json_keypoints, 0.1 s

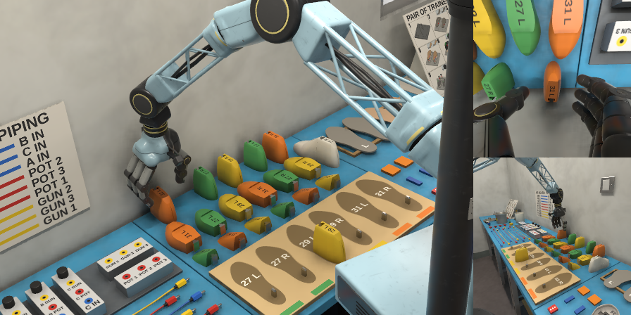R 860 320 107, 14 2 -99, -17 98 0, 87, tips 0 -56 175, 30 54 178, 0 54 178, -30 54 178. Camera -557 700 1067, 78 -33 -53, -44 -89 -9
{"arm": {"points": [843.5, 316.8, 225.5, 869.2, 266.9, 106.7, 850.5, 372.3, 106.6], "thumb": [0.0, -56.2, 175.4], "index": [30.3, 54.1, 178.2], "middle": [0.0, 54.2, 177.6], "ring": [-30.3, 54.0, 177.9]}}

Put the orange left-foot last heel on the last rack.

{"arm": {"points": [847.5, 318.4, 204.2, 872.8, 267.8, 85.4, 854.9, 374.3, 85.3], "thumb": [0.0, -56.7, 175.4], "index": [30.3, 54.5, 178.2], "middle": [0.0, 54.6, 177.7], "ring": [-30.3, 54.4, 177.9]}}
